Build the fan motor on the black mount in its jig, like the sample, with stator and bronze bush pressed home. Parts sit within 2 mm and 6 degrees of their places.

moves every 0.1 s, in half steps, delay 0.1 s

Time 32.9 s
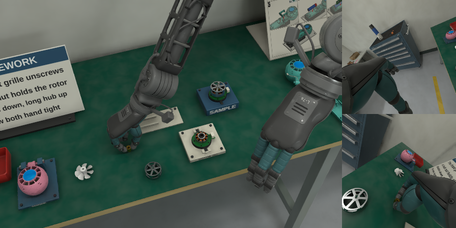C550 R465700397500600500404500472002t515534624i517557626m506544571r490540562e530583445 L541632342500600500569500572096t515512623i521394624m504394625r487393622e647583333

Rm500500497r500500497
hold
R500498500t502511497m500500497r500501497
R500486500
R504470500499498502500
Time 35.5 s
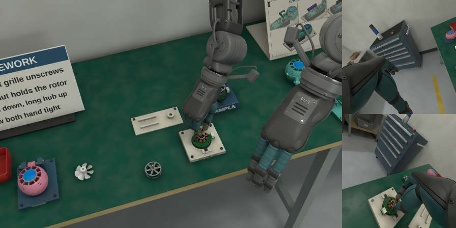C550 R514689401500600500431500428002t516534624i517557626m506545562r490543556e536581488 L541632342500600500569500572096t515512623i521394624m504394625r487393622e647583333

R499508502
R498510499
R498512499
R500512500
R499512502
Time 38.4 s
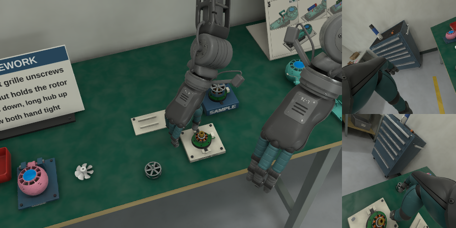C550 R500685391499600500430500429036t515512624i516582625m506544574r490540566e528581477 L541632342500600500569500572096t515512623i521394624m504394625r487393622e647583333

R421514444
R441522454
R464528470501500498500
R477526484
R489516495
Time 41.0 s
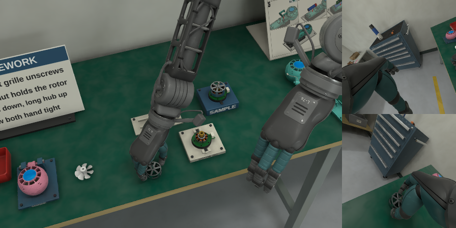C550 R482700379500600500429500429026t515518624i515575625m506544574r490540566e531583445 L541632342500600500569500572096t515512623i521394624m504394625r487393622e647583333

Rt500504500i500495500
Rt500504500i500495500
Rt500503499i500496499
Rt500509498i501491498m500500498r500501498
Rt501515497i502485496m500500497r500500497
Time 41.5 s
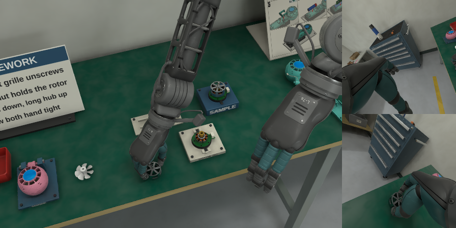C550 R482700379500600500429500429022t515521624i515571625m506544574r490540566e531583445 L541632342500600500569500572096t515512623i521394624m504394625r487393622e647583333

Rt501517497i502484496m500500497r500500497
Rt501517496i502484496m500500497r500500497
Ri502484496m500500497r500500497
Rm500500497r500500497
Rt502516496m500500497r500500497
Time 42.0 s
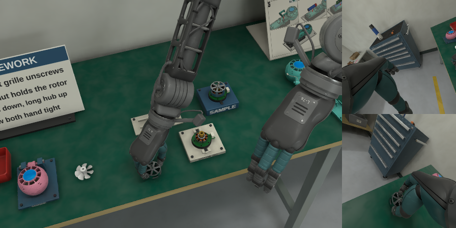C550 R482700379500600500429500429019t515523624i515569625m507544569r490540561e531583445 L541632342500600500569500572096t515512623i521394624m504394625r487393622e647583333

hold
R500498500m500500497r500501498
R500484500
R503468504m500500497r500501498
R513452514
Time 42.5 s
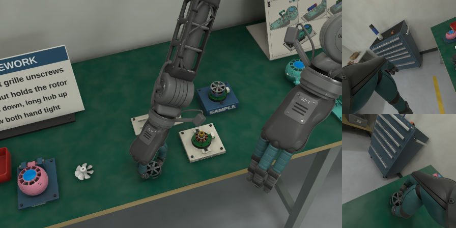C550 R483698379500600500429500429019t515523624i515569625m507544565r490541557e529583451 L541632342500600500569500572096t515512623i521394624m504394625r487393622e647583333

R531442523e473486601
R556442540500498500500m500501499r500502499e484484611
R576450553e500484610
R592470561498498499500e519490599
R596486563498498499500e529494584
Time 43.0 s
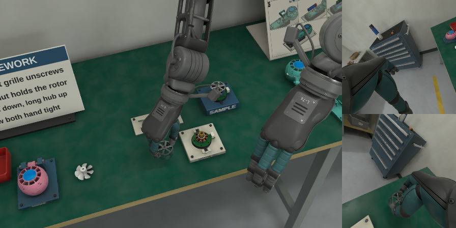C550 R495684389500600501430500429019t515523624i515569625m507545563r490543556e527579479 L541632342500600500569500572096t515512623i521394624m504394625r487393622e647583333

R585500557e532498566
R570508547500498500500
R548518534
R528522521
R512514508
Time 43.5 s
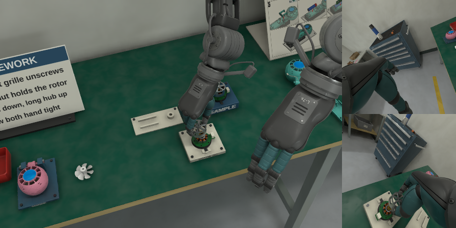C550 R514686401500600500431500428019t515523624i515569625m507545563r490543555e535580489 L541632342500600500569500572096t515512623i521394624m504394625r487393622e647583333

R504506502
hold
R500500500
hold
hold
hold
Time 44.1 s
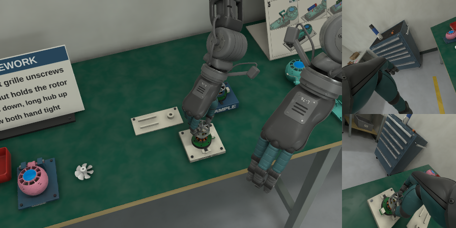C550 R514687402500600500431500428019t515523624i515569625m507545563r490543555e535580489 L541632342500600500569500572096t515512623i521394624m504394625r487393622e646583333

R500500500500502500500
R500502500499508502500
R500506500498510504500
R502510501
R500510500
R497510501
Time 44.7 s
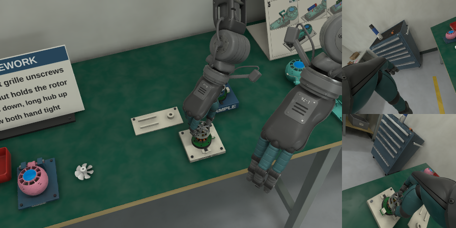C550 R515689402498600499427498431019t515523624i515569625m507545563r490543555e538582489 L541632342500600500569500572096t515512623i521394624m504394625r487393622e646583333

R498512499
R500512500
R500512500
R499512502
R499512502
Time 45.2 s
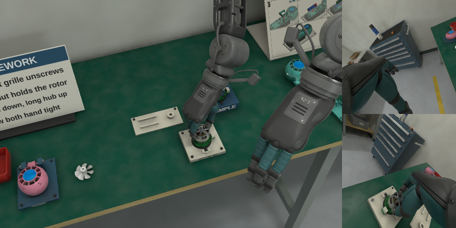C550 R514692402498600499428498431019t516523624i515569625m507545563r490543555e539584487 L541632342500600500569500572096t515512623i521394624m504394625r487393622e646583333

R499510502
hold
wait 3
Rt500512497i502487497
R500502500t500504499i501496499
Rt500499500i500501500
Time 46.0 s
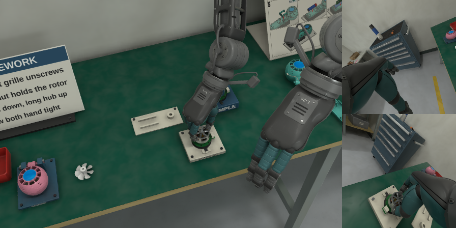C550 R514693402498600499428498431019t516523624i515569625m507545563r490543555e540584486 L541632342500600500569500572096t515512623i521394624m504394625r487393622e646583333

R500498500t500497500i499503500
Rt500496500i499505500
R500494500t500483500i500518500m500499505r500498504
R500482500t500473500i501528500m500499506r500497506
R500466500t500476500i501524500m500500506r500498507
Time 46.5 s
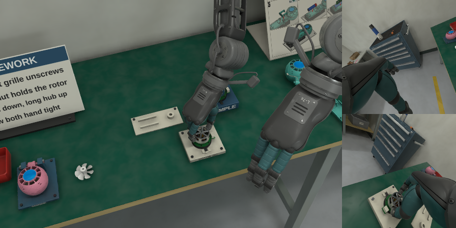C550 R514692402498600499427498431038t516511624i514583626m507544565r490542558e539583487 L541632342500600500569500572096t515512623i521394624m504394625r487393622e647583333

R500446500m500500506r500499506e473474527
R504430500t499496500m500500505
R517418502m500499504r500500503
R535414507
R549422509r500500501
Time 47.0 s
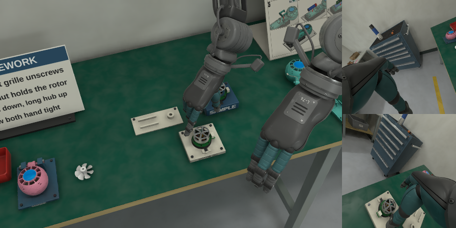C550 R517676402498600499427498431066t515492624i515602625m507543574r490540566e534576497 L541632342500600500569500572096t515512623i521394624m504394625r487393622e647583333

R553436511
R545454509e497484523
R532468507
R516482504
hold
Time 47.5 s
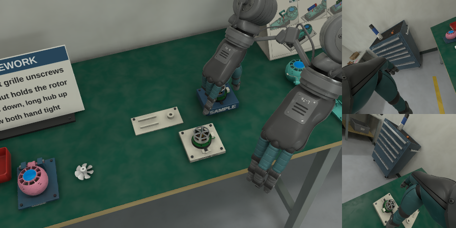C550 R527662405498600499428498431066t515492624i515602625m507543574r490540566e533572503 L541632342500600500569500572096t515512623i521394624m504394625r487393622e646583333

hold
hold
hold
hold
hold
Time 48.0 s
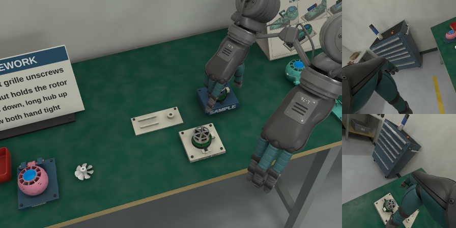C550 R528662405498600499428498431066t515492624i515602625m507543574r490540566e533572503 L541632342500600500569500572096t515512623i521394624m504394625r487393622e646583333

hold
hold
hold
hold
hold
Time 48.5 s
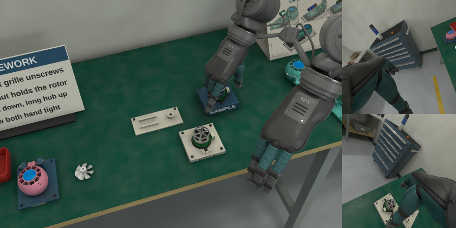C550 R528662405498600499428498431066t515492624i515602625m507543574r490540566e533572503 L541632342500600500569500572096t515512623i521394624m504394625r487393622e646583333

done
